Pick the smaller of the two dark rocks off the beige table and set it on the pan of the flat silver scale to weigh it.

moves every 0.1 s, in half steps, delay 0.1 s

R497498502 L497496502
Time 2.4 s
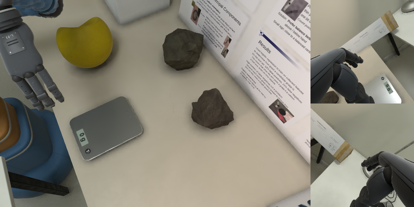C563 R356596232499600501547501412096t517487622i529606624m506607625r482607621e281584226 L431607316500600502453499588096t517513622i529394623m506393625r482393621e417610395

Lt500501499i500498499
Lt500508497i501491496m500495498r500498499
Lt500516492i502484491m500490494r499492495
Lt500519488i502479485m500482487r498485490
Lt500516488i502483487m500482486r498483488
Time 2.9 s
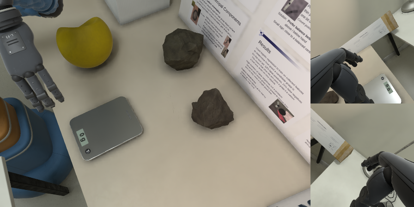C563 R356596232499600501547501412096t517487622i529606624m506607625r482607621e281584226 L431607316500600502453499588096t517524617i530384619m506386621r481388618e417610395

hold
Lt500504496i501496495m500493495r499492494
Lt500502498m500497498r499494495
hold
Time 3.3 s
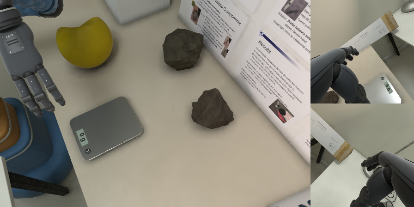C563 R356596232499600501547501412096t517487622i529606624m506607625r482607621e281584226 L431607316500600502453499588096t517536607i532371607m506370608r480372607e417610395

L507496496497496499500r500498498
L522492489496490500500
L536490485493486500500
L543488483490486499500
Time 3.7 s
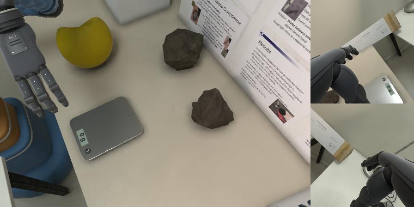C563 R356596232499600501547501412096t517487622i529606624m506607625r482607621e281584226 L435606314500600499449500586096t517537606i532371607m506369608r479369604e418609394

L546488483488484500500
L548488482488480500500
L552488482487478501500
L556486480487478501500
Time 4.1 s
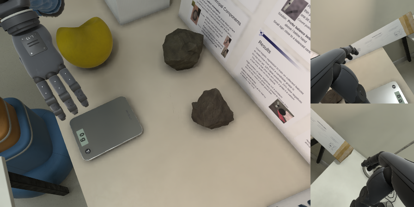C563 R356596232499600501547501412096t517487622i529606624m506607625r482607621e281584226 L446604310500600491438507578096t517537606i532371607m506369608r479369604e420607392

L560488482486478499500
L562488486486476499500
L565492488484474500500
L569496490484474500500
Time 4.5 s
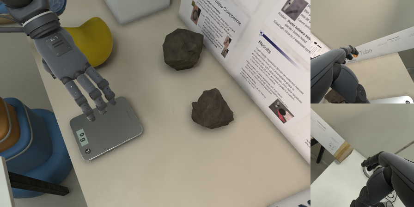C563 R356596232499600501547501412096t517487622i529606624m506607625r482607621e281584226 L461602306501598481425513565096t517537606i532371607m506369608r479369604e422605390

L571498494484474500500
L572498496483472499500
L572502498483472499500
L573504500484472500500
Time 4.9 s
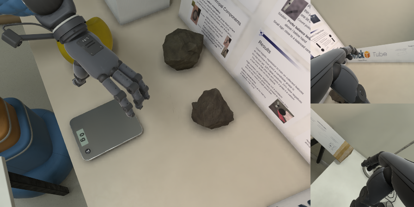C563 R356596232499600501547501412096t517487622i529606624m506607625r482607621e281584226 L478602304505595469413520546096t517537606i532371607m506369608r479369604e423605388

L575506503484472500500e507496489
L574506506481472500500e505498490
L573512512481470500500
L572518517484470500500
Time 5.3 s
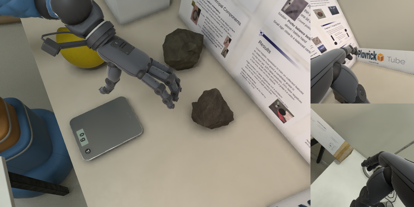C563 R356596232499600501547501412096t517487622i529606624m506607625r482607621e281584226 L495604304512590459406523524096t517537606i532371607m506369608r479369604e424605385

L570522523484472500500
L570524525484472500500
L567526529484472500500
L565524530483472499500
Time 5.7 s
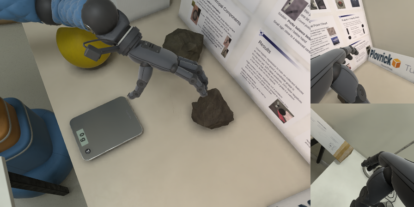C563 R356596232499600501547501412096t517487622i529606624m506607625r482607621e281584226 L512610309520585452403523500096t517537606i532371607m506369608r479369604e424608381

L562528532484474500500
L559530532484474500500
L555530532486474499500
L552530531487476501500
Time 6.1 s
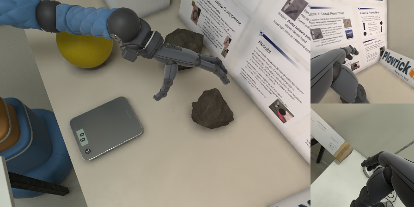C563 R356596232499600501547501412096t517487622i529606624m506607625r482607621e281584226 L527616316529579447405521478096t517537606i532371607m506369608r479369604e425610376

L549528531487478501500
L546530533488478500500
L544526537490480499500
L541524533490482499500
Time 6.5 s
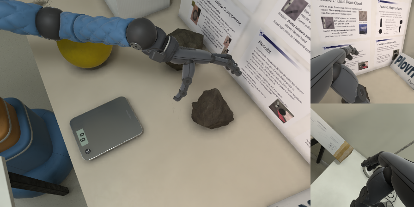C563 R356596232499600501547501412096t517487622i529606624m506607625r482607621e281584226 L539623323538575445409517461096t517537606i532371607m506369608r479369604e426610369

L538520531490482499500
L532520530491484501500
L520512521494488501500
L505502509
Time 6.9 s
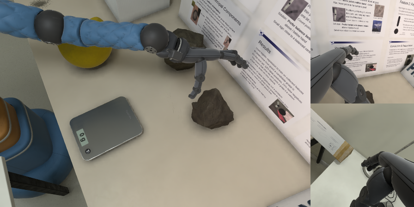C563 R356596232499600501547501412096t517487622i529606624m506607625r482607621e281584226 L548628330544571445415513450096t517537606i532371607m506369608r479369604e429607364

hold
hold
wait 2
L494494501
L492492502
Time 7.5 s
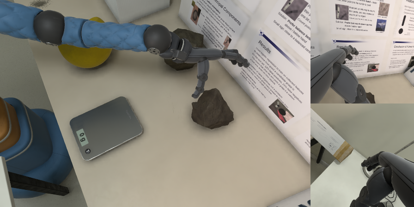C563 R356596232499600501547501412096t517487622i529606624m506607625r482607621e281584226 L548629330544571445415513448096t517537606i532371607m506369608r479369604e429607364

hold
hold
hold
R497502499 L497498502
R497516499e502516496 L497510502e502518492
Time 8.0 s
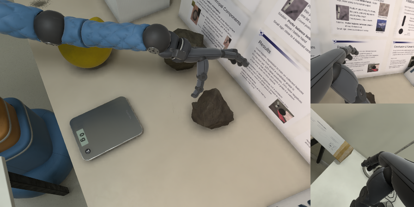C563 R356596232499600501547501412096t517487622i529606624m506607625r482607621e281584226 L548628330544571445415513448096t517537606i532371607m506369608r479369604e428607364

R497534499e504532491 L497528499e501542486
R499548498e503540486 L496546498e500556481
R499548498e501536486 L497548499e500556481
R497544502e501534486 L496544500502500499500e500552484
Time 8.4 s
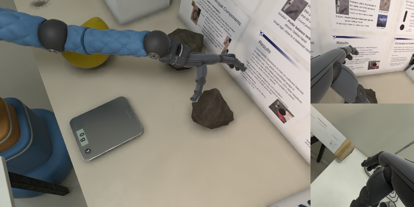C563 R356605232499600501547501412096t517487622i529606623m506607625r482607621e281592224 L548637330544571445415513448096t517537606i532371607m506369608r479369604e428618361

R495538503e503532486 L496536500e502548487
R497534502e504530488 L497534502e502548487
R497536502e503530486 L497534502e501550486
R497532502e505526485 L497530502e502550485
